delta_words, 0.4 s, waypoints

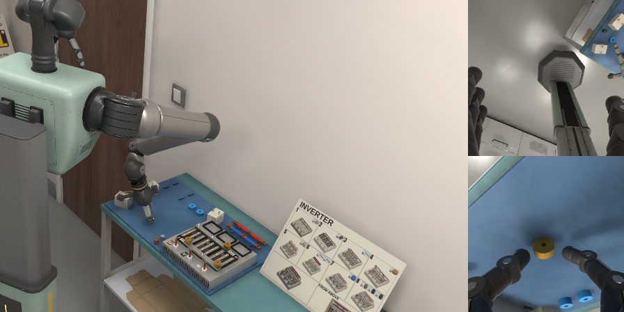R -156 1200 1605, 28 95 16, -24 -9 97, 34, tips 0 -26 145, 23 103 129, 0 25 147, -23 103 129. L -525 692 1796, 0 100 0, 94 0 -33, 126, tips 0 76 145, 23 -74 147, 0 -74 147, -23 -74 147. Base. Camera 1239, 7 49 87, 99 -14 0

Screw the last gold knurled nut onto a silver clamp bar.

R down 10 tipaway 0 close 1t500501500i500500500m500498500r500500500 L right 0 B500500500
